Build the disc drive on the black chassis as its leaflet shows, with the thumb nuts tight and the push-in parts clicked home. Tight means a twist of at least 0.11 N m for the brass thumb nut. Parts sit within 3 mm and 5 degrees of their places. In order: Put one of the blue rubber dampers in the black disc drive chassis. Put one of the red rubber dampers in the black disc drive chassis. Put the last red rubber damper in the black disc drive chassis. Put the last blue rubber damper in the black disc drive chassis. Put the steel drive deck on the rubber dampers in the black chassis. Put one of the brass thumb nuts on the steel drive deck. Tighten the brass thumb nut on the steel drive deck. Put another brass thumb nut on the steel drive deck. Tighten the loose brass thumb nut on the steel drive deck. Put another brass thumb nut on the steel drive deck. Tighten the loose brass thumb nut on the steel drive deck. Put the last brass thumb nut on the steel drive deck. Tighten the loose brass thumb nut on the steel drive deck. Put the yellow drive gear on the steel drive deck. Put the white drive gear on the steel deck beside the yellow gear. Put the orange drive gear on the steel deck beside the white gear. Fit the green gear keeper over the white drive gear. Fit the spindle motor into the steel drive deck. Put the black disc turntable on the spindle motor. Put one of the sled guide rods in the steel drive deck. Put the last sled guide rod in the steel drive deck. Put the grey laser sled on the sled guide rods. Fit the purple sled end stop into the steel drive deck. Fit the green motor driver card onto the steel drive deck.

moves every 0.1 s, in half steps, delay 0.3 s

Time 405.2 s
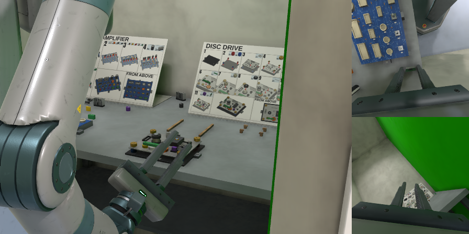C519 R506579463554454571572569490030e458547361 L346620601501600500454500411045e362476635

L500498498500500500460
L502498498500498500460
L502498498500500500490
L502498498500500500490
L502498498500500500490
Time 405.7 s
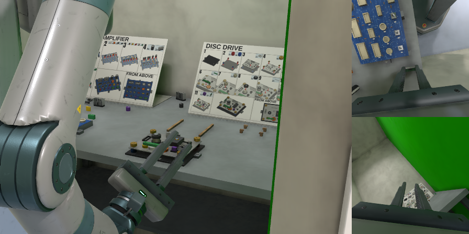C519 R506579463554454571572569490030e458547361 L345620601500600500454500411033e362477635

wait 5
L500490500
L500480500
L502466500
L504454498
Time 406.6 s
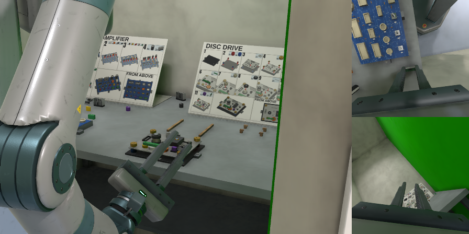C519 R506579463554454570572569490030e458547361 L346620601501600499454500411033e362476635

L514444497500498502500
L526440498498496502500
L554444501496494504500
L580452505493490505500
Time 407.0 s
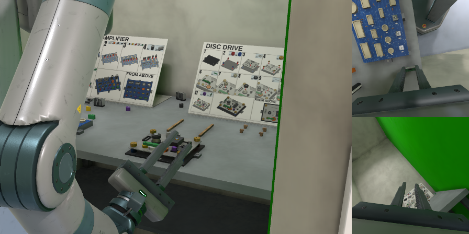C519 R506579463554454570572569490030e458547361 L346615602500600500454500411033e361470635

L604466505491484507500
L618478505489480509500
L624488503489478511500
L627492499489476511500
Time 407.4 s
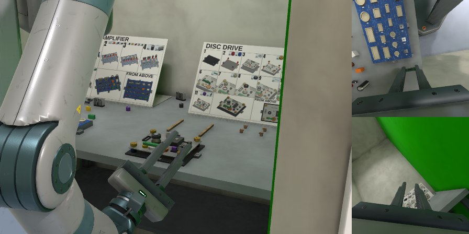C519 R505579463554454570572569490030e458547361 L353607602498600498458497409033e362460634

L629494495489474511500
L638496488491470511500
L644496483491470513500
L649496475491470513500
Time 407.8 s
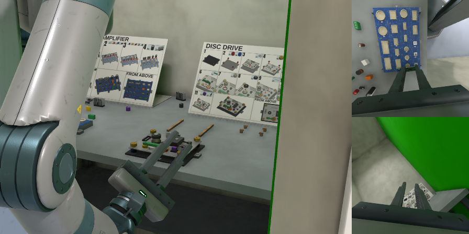C519 R506579463554454570572569490030e458547361 L372605603492599492469490405033e369459638

L649496469491474511500
L652496463491478509500
L652498461493484505500
L652500459496490504500
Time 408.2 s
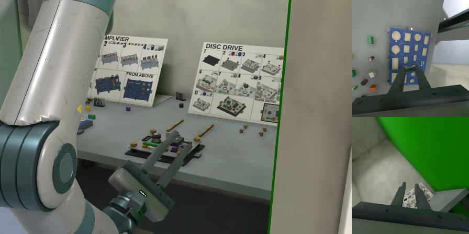C519 R506579463554454570572569490030e458547361 L392605602488598486484484403033e372464640

L650502459e510676479
L650504457498502500500e532682477
L651506455500508496500
L649506449501514492500
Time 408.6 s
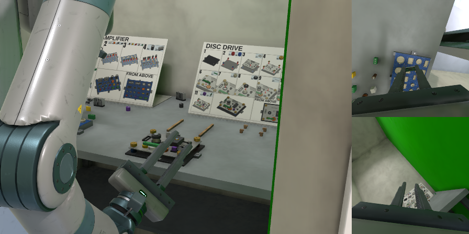C519 R506579463554454571572569490030e458547361 L418605596485597481495480402033e370490638

L646506443505520490500
L640506434507526487500
L635504428511530485500
L630504417514530483500
